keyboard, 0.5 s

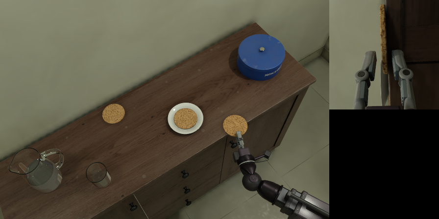R 187 1282 597, -16 0 99, 0 100 0, 19. Camera 1286, -8 86 50, 100 9 0

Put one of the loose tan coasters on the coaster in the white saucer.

> a2 f1 w12 x8
